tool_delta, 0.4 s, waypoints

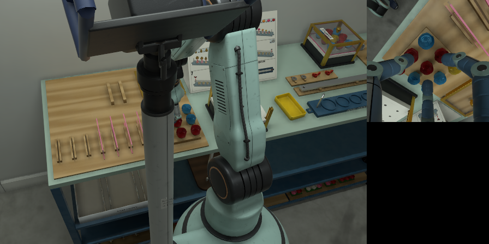R 12 878 798, 1 100 0, -53 0 85, 46, tips 0 -31 147, 27 15 147, -27 15 147. Base. Camera 1030, 5 75 66, 100 -7 0

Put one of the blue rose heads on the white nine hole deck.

R508491602499500499502t500499500i501501500m500500500 B500500500
